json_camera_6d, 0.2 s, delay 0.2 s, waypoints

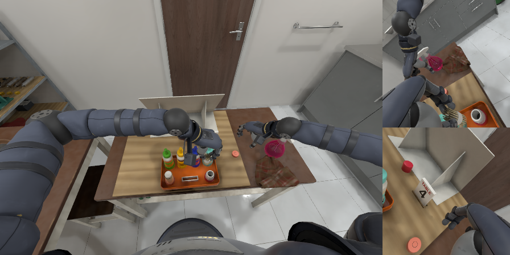R 261 59 665, 0 63 77, -47 -68 56, 59, tips 15 10 124, 24 84 125, 7 84 125, -10 40 66, -21 39 60. L 65 106 520, -1 64 77, -98 14 -12, 14, tips 15 -29 124, 25 -57 126, 6 -59 125, -10 -43 56, -22 -42 51. Base. Camera 702, 0 -64 -77
{"right": {"position": [0.261, 0.059, 0.665], "rotation": [-0.882, 0.364, -0.299, -0.471, -0.682, 0.559], "gripper": 0.059, "thumb": [0.015, 0.010, 0.124], "index": [0.024, 0.084, 0.125], "middle": [0.007, 0.084, 0.125], "ring": [-0.010, 0.040, 0.066], "little": [-0.021, 0.039, 0.060]}, "left": {"position": [0.065, 0.106, 0.520], "rotation": [0.185, 0.757, -0.627, -0.983, 0.138, -0.124], "gripper": 0.014, "thumb": [0.015, -0.029, 0.124], "index": [0.025, -0.057, 0.126], "middle": [0.006, -0.059, 0.125], "ring": [-0.010, -0.043, 0.056], "little": [-0.022, -0.042, 0.051]}, "base": [0.000, 0.000, 0.000]}

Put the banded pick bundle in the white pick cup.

{"right": {"position": [0.260, 0.059, 0.665], "rotation": [-0.882, 0.364, -0.299, -0.471, -0.682, 0.559], "gripper": 0.059, "thumb": [0.015, 0.010, 0.124], "index": [0.024, 0.082, 0.125], "middle": [0.007, 0.082, 0.125], "ring": [-0.010, 0.040, 0.066], "little": [-0.022, 0.039, 0.059]}, "left": {"position": [0.090, 0.140, 0.559], "rotation": [0.165, 0.759, -0.629, -0.986, 0.124, -0.109], "gripper": 0.000, "thumb": [0.019, -0.051, 0.117], "index": [0.022, -0.044, 0.121], "middle": [0.006, -0.049, 0.121], "ring": [-0.011, -0.043, 0.056], "little": [-0.021, -0.042, 0.051]}, "base": [0.000, 0.000, 0.000]}
